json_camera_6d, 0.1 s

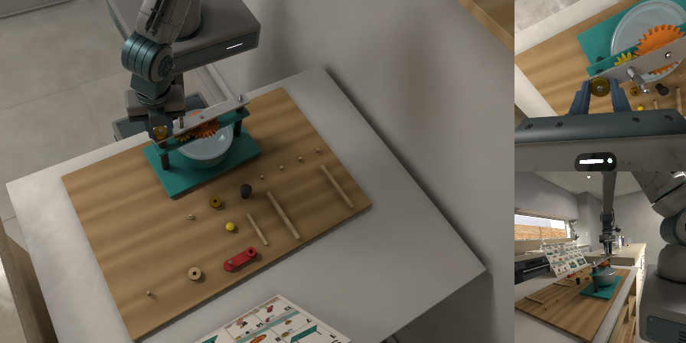R -213 -89 910, -10 49 87, 97 -15 20, 29. Base. Camera 954, 11 -49 -87
{"arm": {"position": [-0.213, -0.089, 0.910], "rotation": [-0.225, -0.862, 0.454, 0.969, -0.147, 0.200], "gripper": 0.029}, "base": [0.000, 0.000, 0.000]}

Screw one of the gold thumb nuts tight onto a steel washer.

{"arm": {"position": [-0.213, -0.090, 0.909], "rotation": [-0.148, -0.871, 0.469, 0.983, -0.079, 0.163], "gripper": 0.000}, "base": [0.000, 0.000, 0.000]}
